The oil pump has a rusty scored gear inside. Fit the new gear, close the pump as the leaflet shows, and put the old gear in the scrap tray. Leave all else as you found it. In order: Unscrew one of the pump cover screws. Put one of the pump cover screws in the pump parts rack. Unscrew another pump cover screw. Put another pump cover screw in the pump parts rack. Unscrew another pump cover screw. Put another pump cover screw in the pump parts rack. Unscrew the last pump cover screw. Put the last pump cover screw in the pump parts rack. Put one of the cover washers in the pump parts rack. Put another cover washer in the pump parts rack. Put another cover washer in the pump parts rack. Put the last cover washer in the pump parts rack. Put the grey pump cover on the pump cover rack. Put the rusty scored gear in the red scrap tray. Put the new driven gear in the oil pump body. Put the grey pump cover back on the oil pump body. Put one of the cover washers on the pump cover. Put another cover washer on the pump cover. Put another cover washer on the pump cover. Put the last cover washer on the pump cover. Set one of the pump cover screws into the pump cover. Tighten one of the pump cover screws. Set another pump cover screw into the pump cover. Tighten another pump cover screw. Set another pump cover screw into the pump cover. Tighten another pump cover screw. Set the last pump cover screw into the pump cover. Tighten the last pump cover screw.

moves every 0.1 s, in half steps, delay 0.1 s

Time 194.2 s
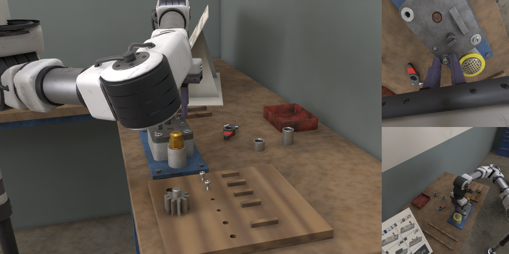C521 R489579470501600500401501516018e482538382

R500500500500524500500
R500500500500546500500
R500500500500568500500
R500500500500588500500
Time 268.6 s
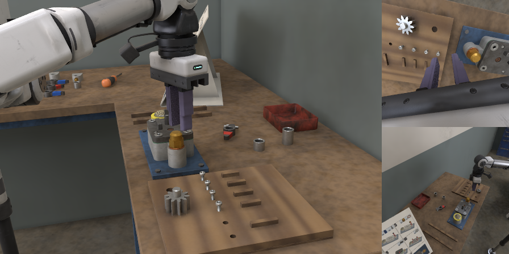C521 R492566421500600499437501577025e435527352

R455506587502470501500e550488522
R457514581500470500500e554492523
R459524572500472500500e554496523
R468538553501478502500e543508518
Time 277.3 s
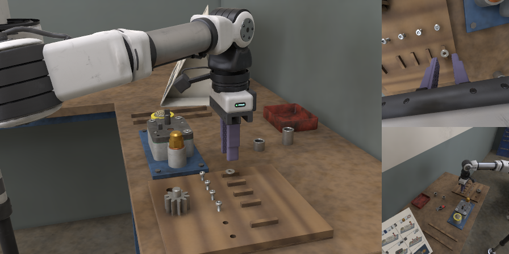C521 R515581421500600500478500598025e450528358

R482440528500532500500e498452514
R472452542500534500500e500452516
R467464553500536500500
R459478557500536500500
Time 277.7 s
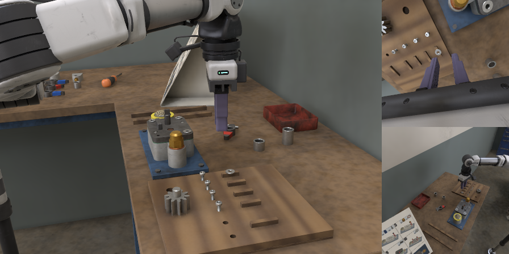C521 R511569427500600500501500600025e450519361

R455488558500536500500e513484514
R455496556502536501500e520504510
R456504552502536501500e520498512
R457516550500536500500e519496514
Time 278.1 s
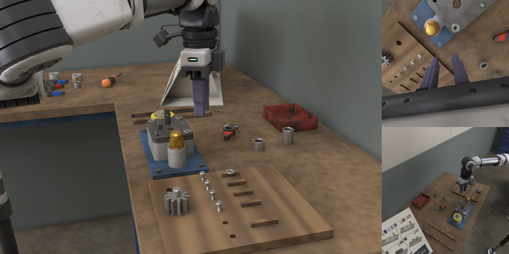C521 R501567441500600500530500595025e453514364

R459528549500534500500e530516512
R474542534501526502500e528528506
R487548517501518502500e516520502
R495544505500510500500e509514498
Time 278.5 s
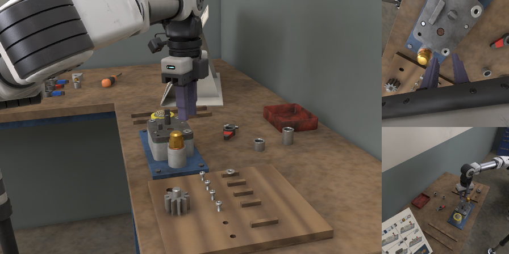C521 R495573448500600500547500588025e458517366

R498534501e505512497
R502520501
R502510501
hold
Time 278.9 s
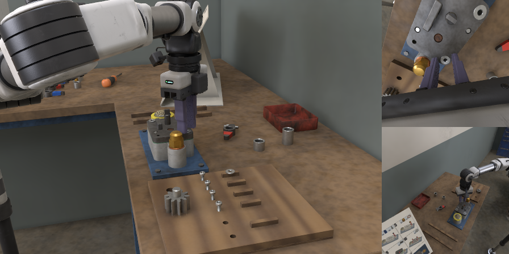C521 R495580449500600499550501587025e459519366

R500502500
hold
hold
R501500498
R501502498
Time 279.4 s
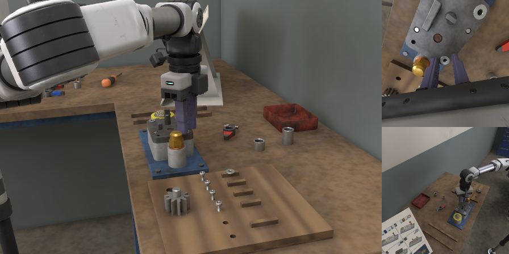C521 R495580449500600500550500587025e459519366

R501504498
R498504499
R498504499
hold
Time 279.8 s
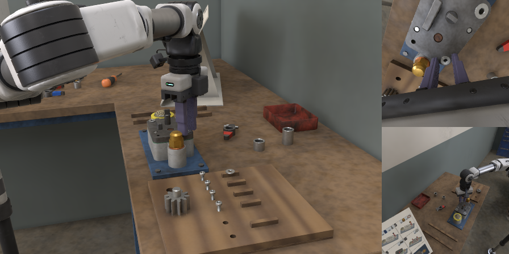C521 R495581448500600500550500587025e459520365

hold
R500504500500500500495
hold
hold
R500504500500500500495
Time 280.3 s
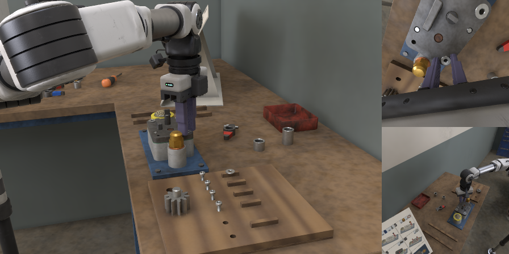C521 R494581448500600500550500587020e459520365

hold
R500504500500500500495
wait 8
R500496500
R500488500
R502474501
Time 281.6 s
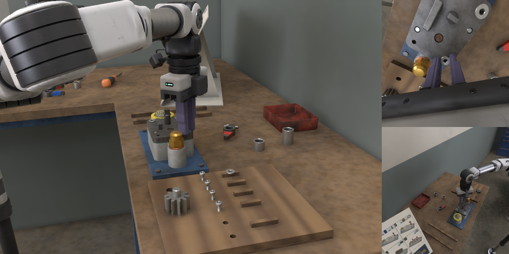C521 R494580448500600500550500587017e459520365

R502462499
R508456488500494500500
R516456473500486500500
R530468452500476500500
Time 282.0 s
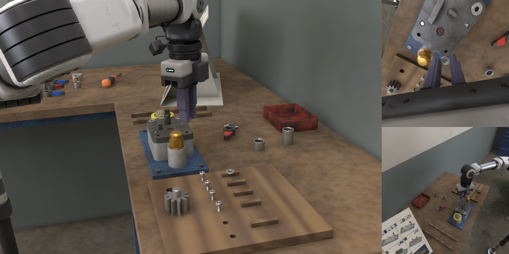C521 R496572446500600500547500588017e457518365

R541484437499468502500
R544496431499466502500
R545504429498464499500
R545508429499464498500
